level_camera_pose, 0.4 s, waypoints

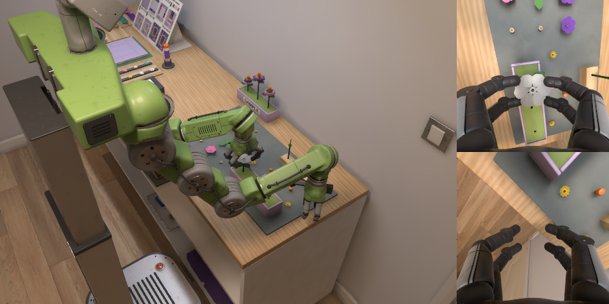R 284 1094 858, 0 100 0, 19 0 98, 40, tips 18 -28 147, 18 28 146, -18 28 147, -18 -28 146. L 63 1058 1066, 5 97 25, 90 -16 42, 33, tips 18 22 130, 18 -26 131, -18 -23 130, -18 25 131. Base. Camera 1180, 0 69 72, 100 0 0
R571774464500600500519500598040t500500500i500500500m500500500r500500500 L516765516505597525590484542033t500500500i500500500m500500500r500500500 B500500500

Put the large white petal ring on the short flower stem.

Rt500501500 L516765516505597525590484542043t500508504i500494504m500491505r500507504
